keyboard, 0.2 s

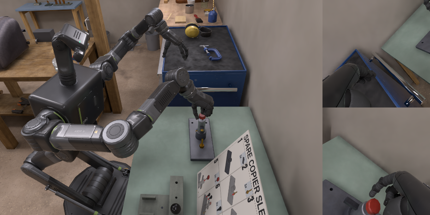R 140 645 718, 1 100 0, 100 -1 -7, 17, tips 4 24 124, 27 68 126, 6 45 69, -10 42 62, -21 41 55. L 39 559 1093, 0 100 0, -95 0 30, 96, tips 15 12 123, 21 -106 124, 4 -106 125, -13 -107 122, -28 -104 102. Base. Camera 1617, -4 64 77, 100 6 0

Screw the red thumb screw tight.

R> x13 thumb 3 7 0 index -1 -6 -1
